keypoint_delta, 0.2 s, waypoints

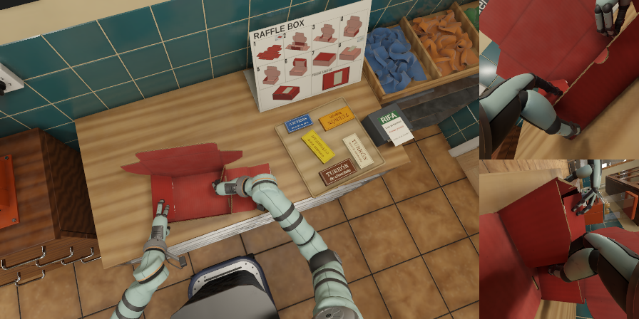R -57 972 218, -24 86 46, -96 -14 -23, 0, tips 14 35 104, 18 45 105, 4 41 105. L -230 959 101, -4 92 38, 7 38 -92, 67, tips 14 -4 105, 18 -75 108, 5 -93 104. Base. Camera 1010, 0 95 30, 100 -1 0

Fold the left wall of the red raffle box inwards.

R498505502499501498499501498t496529483i498476486m500489493 L485494509502502477525511491t499504500i500500500m499501500 B500500500
